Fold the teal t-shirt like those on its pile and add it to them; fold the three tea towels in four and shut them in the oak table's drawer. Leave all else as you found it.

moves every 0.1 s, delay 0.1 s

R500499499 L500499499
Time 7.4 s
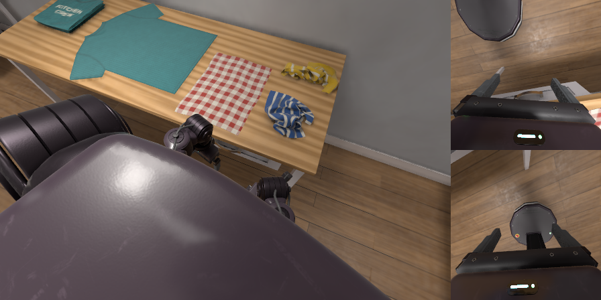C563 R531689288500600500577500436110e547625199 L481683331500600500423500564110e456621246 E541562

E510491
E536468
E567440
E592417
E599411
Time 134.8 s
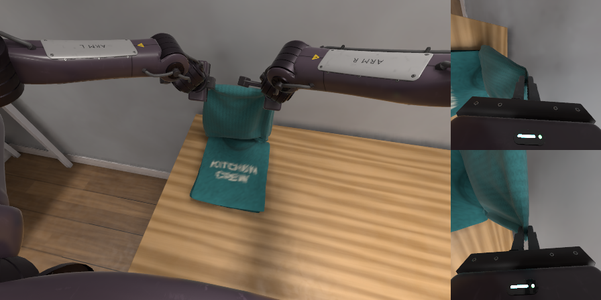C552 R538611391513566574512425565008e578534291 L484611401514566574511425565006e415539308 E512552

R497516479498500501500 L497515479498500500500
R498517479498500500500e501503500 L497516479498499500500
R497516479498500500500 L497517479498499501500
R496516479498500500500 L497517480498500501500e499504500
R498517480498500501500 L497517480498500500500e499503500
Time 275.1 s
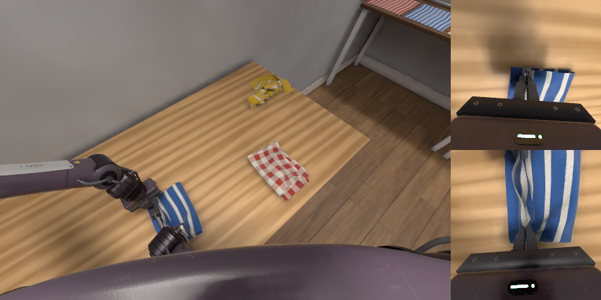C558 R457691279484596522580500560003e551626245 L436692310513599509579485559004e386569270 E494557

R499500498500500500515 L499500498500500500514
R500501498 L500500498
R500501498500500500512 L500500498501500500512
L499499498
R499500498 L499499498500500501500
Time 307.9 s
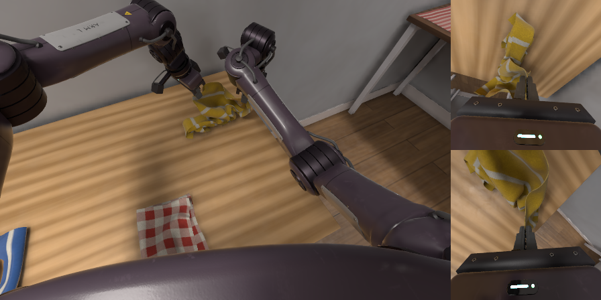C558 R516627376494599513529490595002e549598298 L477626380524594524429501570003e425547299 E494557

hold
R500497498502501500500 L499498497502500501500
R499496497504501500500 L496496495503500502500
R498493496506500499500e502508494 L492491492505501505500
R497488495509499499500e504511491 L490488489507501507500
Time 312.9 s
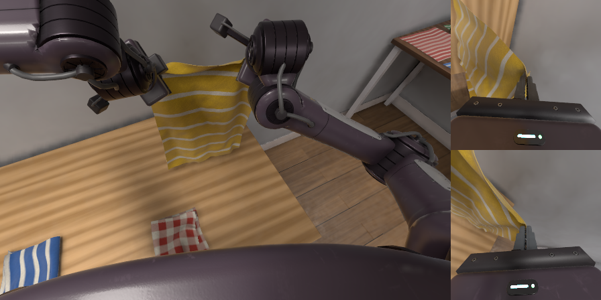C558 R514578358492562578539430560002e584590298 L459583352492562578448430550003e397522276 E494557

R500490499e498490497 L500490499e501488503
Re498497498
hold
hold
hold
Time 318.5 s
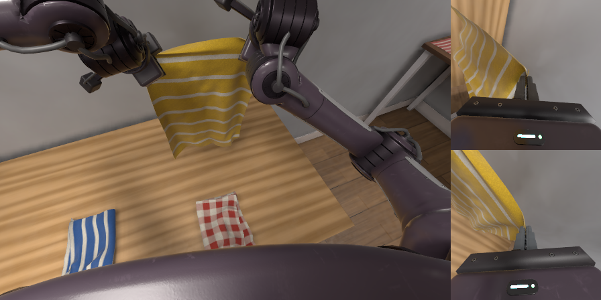C558 R515571366490561579539429559002e574590299 L456577359491561579449429549003e392521272 E494557

B475555516
B474557516
B472559517
B472561518
B471562519
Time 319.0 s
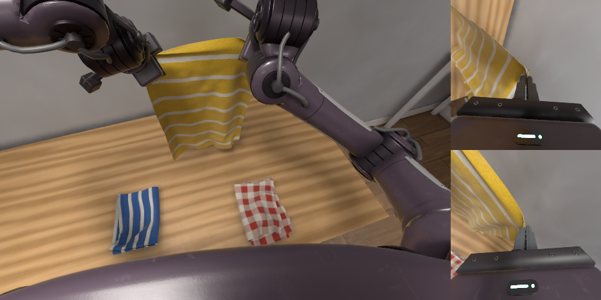C558 R515571366490561579539429559002e574590298 L456577359491561579449429549003e392521271 E494557

B471563519
B471564519
B471564519
B471564519
B471563518
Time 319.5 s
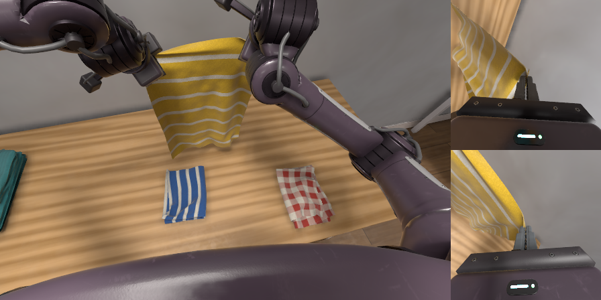C558 R515571366491561579539429559002e574590299 L456577359491561579449429549003e392521272 E494557

B472562518
B472561518
B473559517
B474557517
B475555517
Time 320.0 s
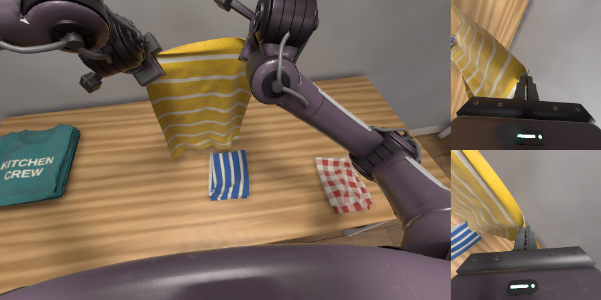C558 R515571366491561579539429559002e579590300 L456577359491561579449429549003e396521275 E494557

B476553515
B477550514
B479547514
B480543513
B482539511
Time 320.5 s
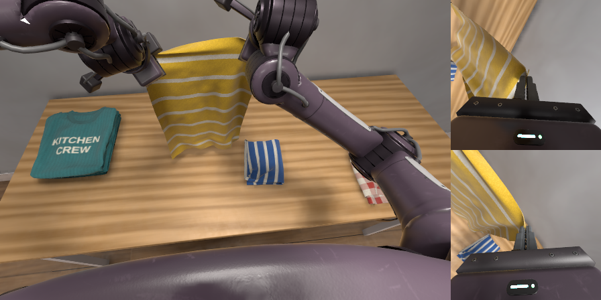C558 R515571366491561579539429559002e576590300 L456577359491561579449429549003e394521273 E494557

B484535510
B486531509
B488527508
B490523507
B492518506
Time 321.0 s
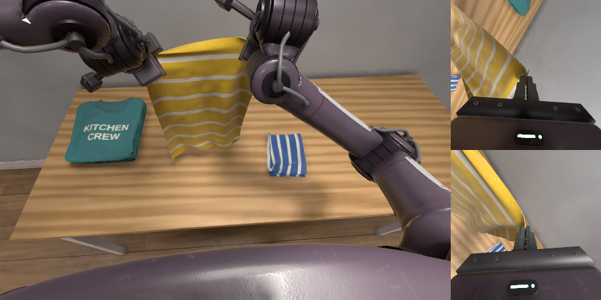C558 R515571366491561579539429559002e577591300 L456577360491561579449429549003e395521274 E494557

B494513504
B497508502
B499504501
hold
hold
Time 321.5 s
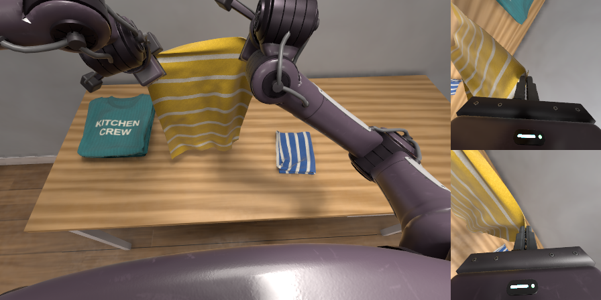C558 R515571366491561579539429559002e579591300 L456577360491561579449429549003e397521275 E494557

hold
hold
R499499497
hold
hold
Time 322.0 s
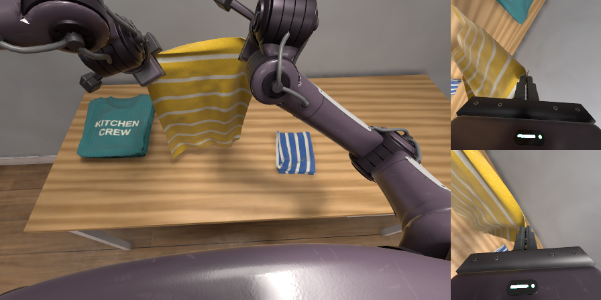C558 R515571366491561579539429559002e578590300 L456577359491561579449429549003e396521275 E494557

hold
hold
hold
hold
hold
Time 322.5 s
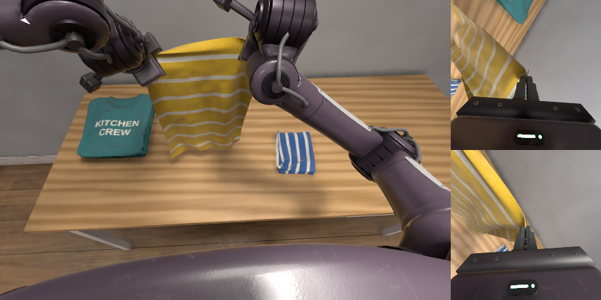C558 R515571366491561579539429559002e578590300 L456577359491561579449429549003e396521275 E494557

hold
hold
hold
hold
hold
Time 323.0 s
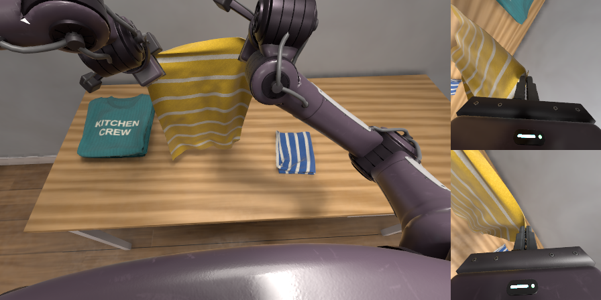C558 R515571366491561579539429559002e578590300 L456577359491561579449429549003e396521275 E494557

hold
hold
hold
hold
hold
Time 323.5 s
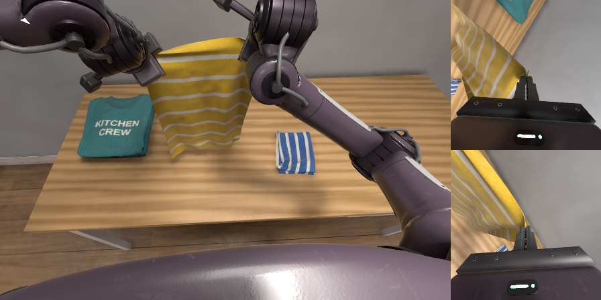C558 R515571366491561579539429559002e578590300 L456577359491561579449429549003e396521275 E494557

hold
Re494509496
Re489517492
Re487520489
Re487520489
Re487519489
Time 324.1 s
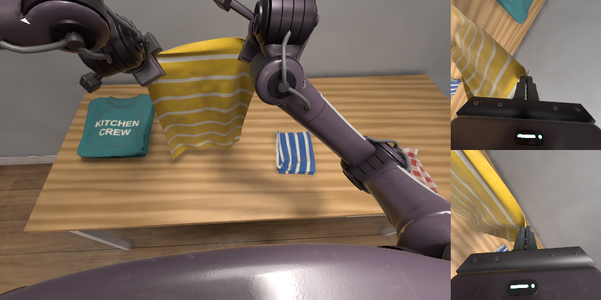C558 R515571366491561579539429559002e574598296 L456577359491561579449429549003e396521275 E494557

Re486517489
Re486515489
R501499499e485514489
Re485513490
Re486511492 L501500499
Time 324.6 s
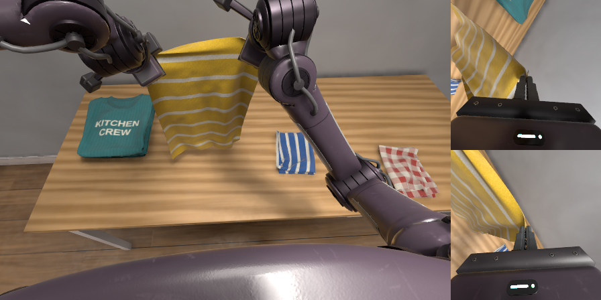C558 R515571366491561579539429559002e569605291 L456577359491561579449429549003e396521275 E494557

R501499501 L501500502
R502500506e491503498 L501499507
R503501513501501500500 L501500515500501500500
R503502520 L502502521501501500500
R503503525501501500500 L502504527
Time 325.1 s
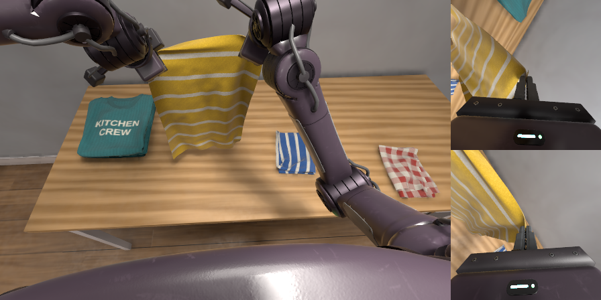C558 R515572371491560579540429558002e564608289 L456578365492561579450429549003e397522276 E494557

R502505527501502500500 L501505530501501500500
R502506528 L500506531e509505510
R501506529501501499500 L500506530501501500500
R500506531502501500500 L499507532
R499508534 L498509534502500500500
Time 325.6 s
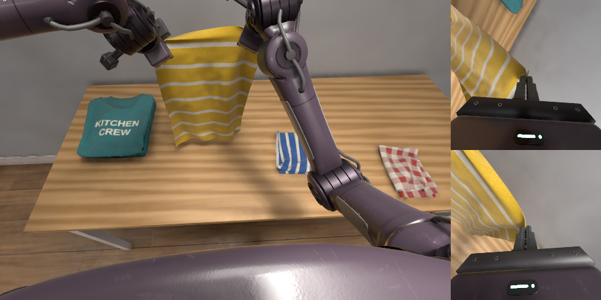C558 R515576389493559580541428556002e558605292 L456582384493560580450429549003e402526283 E494557

R498511534503500500500 L497511534503500500500
R498512531 L497513531
R500514518 L498514518e511508510
R501515503500500500500 L500515503
R502518485498500499500 L501517486499500500500
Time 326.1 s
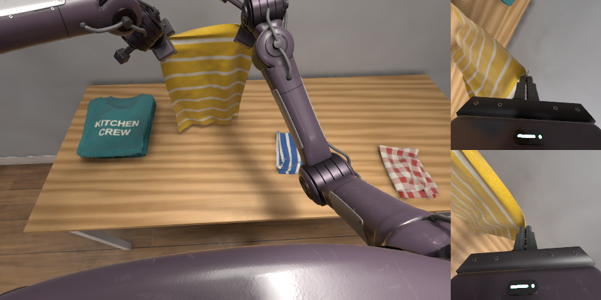C558 R514583401493558581541427555002e554603292 L455589397493558581450428548003e407530287 E494557

R503520473496500499500 L502520473496500500500
R503520470496500500500 L502520469495500500500
R503518470496501500500 L502519471496500500500
R503517471495501499500 L502517472496500500500e496502498
R503516472495500499500 L502516472496500500500e496500497
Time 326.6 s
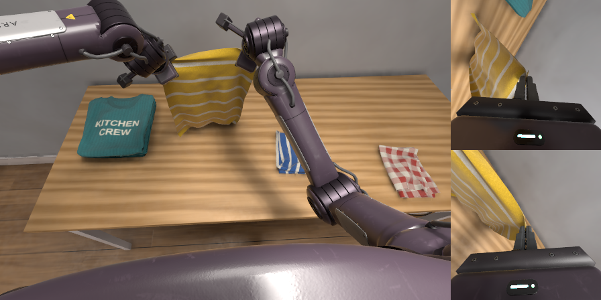C558 R515595387494564577541431560002e561612284 L456601382494564577450432553003e402533286 E494557

R504515470496500500500 L502514471496500500500
R503513469496500500500 L502513470496499500500
R503512468496500499500 L502512470496499500500
R503513468496500499500 L502513469496500500500
R503513469496500499500 L502513470496500500500e497501498
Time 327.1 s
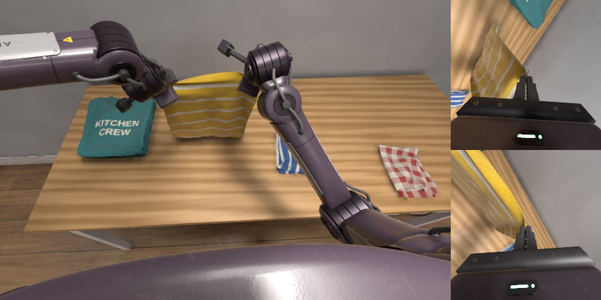C558 R517602370494569572540436565002e569616275 L458609366494569572450436558003e398535283 E494557

R503513469496500499500 L502513470496500500500
R503513469496500500500 L502513470496500500500
R503513469495500500500 L502513470495499500500
R503513469495501499500 L502513470495499500500
R503514470495501499500e513500490 L503513470495500500500
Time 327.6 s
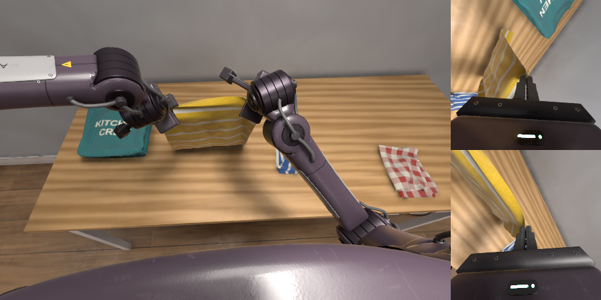C558 R518610354495575566540441570002e577618267 L459616350494575566449441563003e397537282 E494557

R503513470494500500500e510501488 L502513470495500500500e499501500
R503513469494500500500 L502513470494500500500e501501501
R502513469495500499500 L502513470495500499500e501502501
R503513470495500499500 L502513470495500500500e500504501
R503512472495500499500 L502511473495500500500e501505502
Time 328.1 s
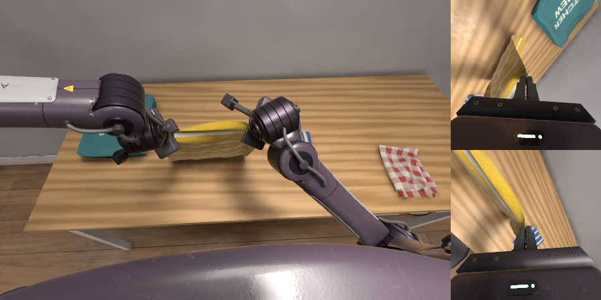C558 R519618337495581558539448576002e585618260 L460624334495581558449448569003e396538282 E494557

R502510476496500499500 L502510477496500500500e501504502
R501506483497500500500 L501507483497500500500
R501504489498500500500 L501503490498499500500
L500501495
hold
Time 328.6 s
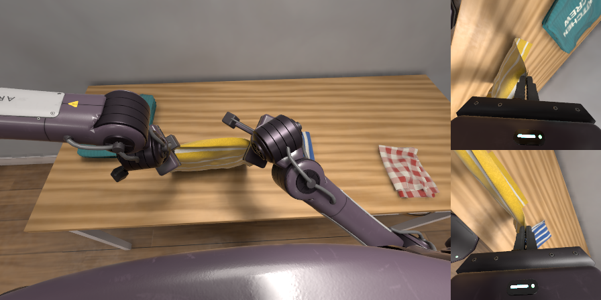C558 R520621330496584555539451578002e589617257 L461627327495584554448452571003e397539283 E494557

hold
hold
hold
hold
hold
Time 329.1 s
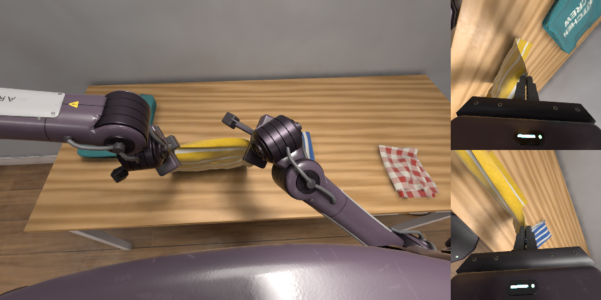C558 R520621330496584554539451578002e589617257 L461628327495584554448452571003e397539283 E494557

hold
hold
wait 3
R499501498499500500500 L499502497499500500500
R497504498498499500500 L497505495498499500500
R495509498498498499500 L494510492497498500500
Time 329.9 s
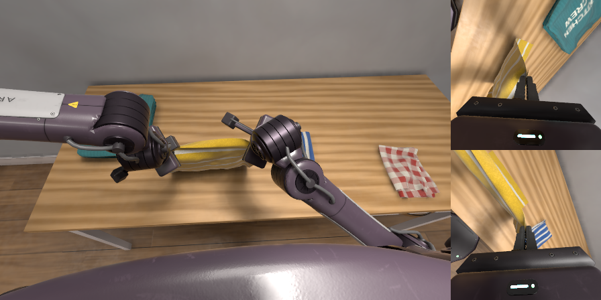C558 R519622329495585553539453579002e588618256 L460629326495585553448453571003e396540283 E494557

R493514498497497499500 L492514490496497499500
R492518498496496500500 L492518488495497499500
R492521498495496500500 L492521487494496500500
R494522498495497499500 L493523488493496500500
R496523498496497499500 L496523490493496499500e501509502
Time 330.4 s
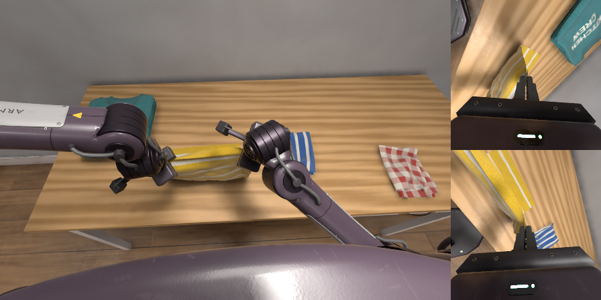C558 R516632329493588547533458584002e583621253 L457638321493589545443460572003e395544282 E494557

R498524497495497499500 L498523491493497499500e503508504
R500524497494498499500 L500524492492498499500
R502524497493499499500 L500524493491499499500
R501524498492500498500 L500524495490499498500
R500522502494502499500 L500520500492500499500
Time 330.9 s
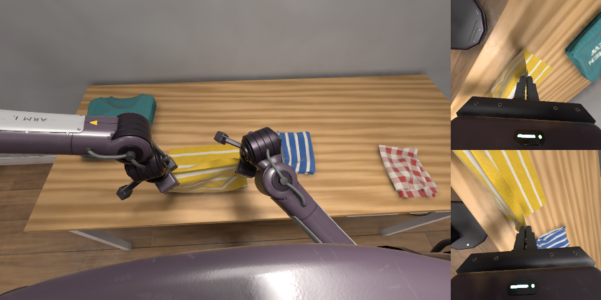C558 R515647328493594534529469591002e574625245 L456653317495596528439475575003e396551284 E494557

R500518508496504500500 L499517506494500499500
R499516514497505501500 L498515512494500499500
R497514519497505501500 L497513518494500499500
R497514523497505501500 L496512521494500499500
R496513526497504500500 L496511522495500499500e513502509
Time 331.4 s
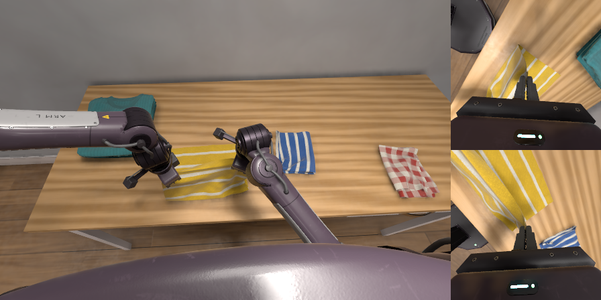C558 R513655335494596528536476590002e566626247 L455661323497598517439484578003e398554286 E494557

R496514525497504500500 L496511522495500499500e515504510
R497514523497505501500 L497511520495500499500
R498515521497507501500 L497513517496500499500
R498515519498508501500 L497513516497500500500
R498516518498508501500 L498514515497500500500
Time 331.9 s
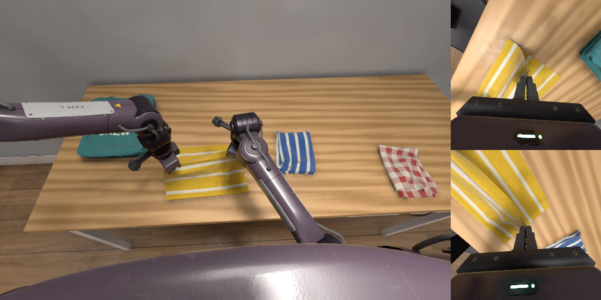C558 R510665349496598522546483587002e553624257 L453669335499600507439493579003e406558290 E494557

R499516518497508501500 L498514515497500500500
R499517518497509501500 L497515514497500500500
R498517517497509501500 L497515514497500500500
R498516515498508500500 L497514512498500500500
R499513513498506500500 L498511510498500500500
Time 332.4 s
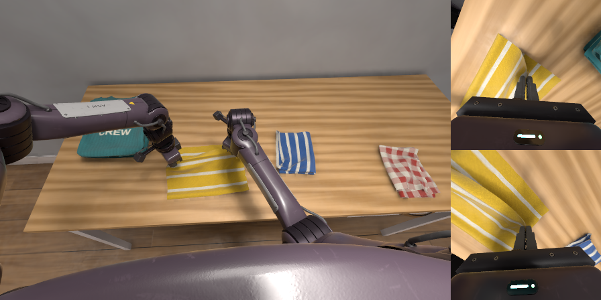C558 R509675358497599516558489581002e545621264 L451677343500600502439498579003e413563293 E494557

R501509508499504500500 L499507506
R501504505500503500500 L499504503499500500500
R502501502
L500499499
hold
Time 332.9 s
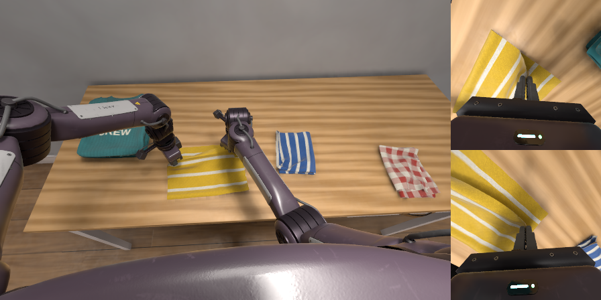C558 R508679361497599514562491578002e542619269 L451681345500600499439501579003e417567295 E494557

hold
R502499500500501500500
hold
R502498502 L499499501
R502498504 L499499504
R502499508 L498499509501502501500
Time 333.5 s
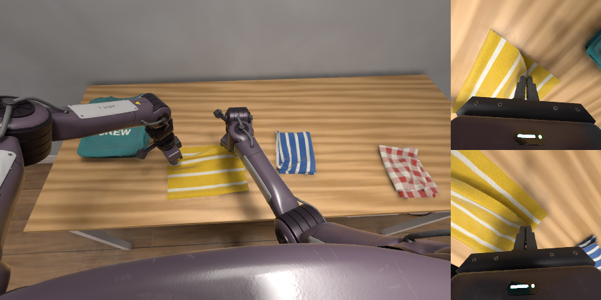C558 R508679362497599514563491577002e541618270 L450681347500600500439501579003e418567295 E494557

R502499511500501500500 L497499513501503501500
R501499514499502499500 L497500515500503501500
R501501514499502499500 L496501515500503501500
R502502513499502499500 L496502514500503501500
R502503511499502499500 L496503511501502501500
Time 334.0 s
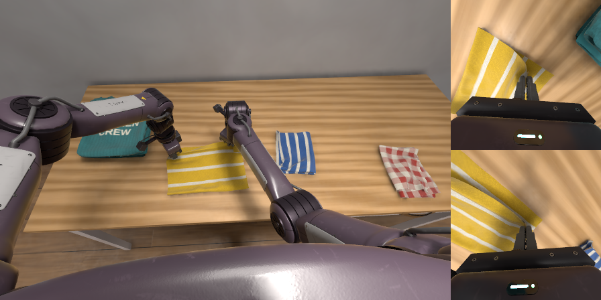C558 R507680369498599512564492576002e538613278 L449682355500600500443500582003e426569297 E494557

R502507509498501499500 L497507508501501500500
R502513508498501499500 L497511505
R503516506498501499500 L496513504
R503517505498501499500 L496515502
R503515504 L497514500
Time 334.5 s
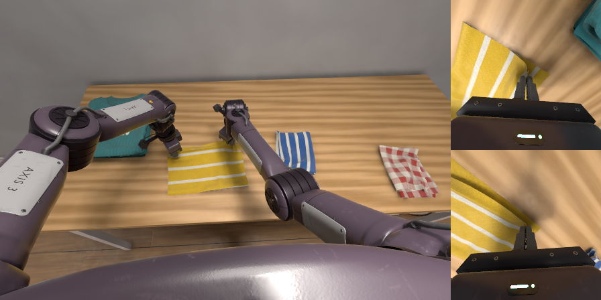C558 R507688374499600507565496576002e535604288 L448689359501600500444500583003e435576297 E494557

R504512501500500500500 L497511499500500502500
R504508499 L497506498
R505504499 L498503497
R504501497
R504499498500501499500
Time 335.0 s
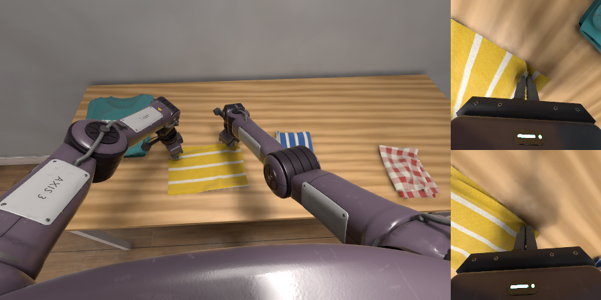C558 R506693375498600506565496576002e534597294 L448693360500600500445500583003e442582295 E494557

hold
R505496497 L497498496
hold
hold
hold
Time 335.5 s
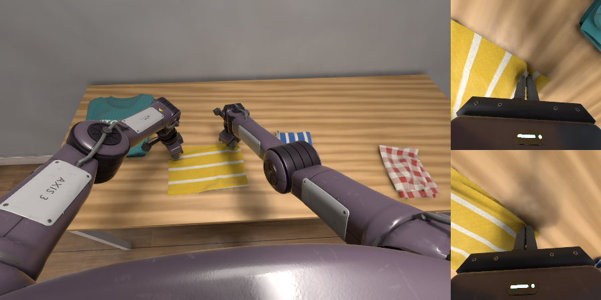C558 R506693375498600506565497576002e534595296 L448693360500600500445500583003e442582295 E494557

L500497496500500500500
hold
hold
hold
R505496496500501500510 L497498496500500501505
R505496495500501500511 L496498496500500501510
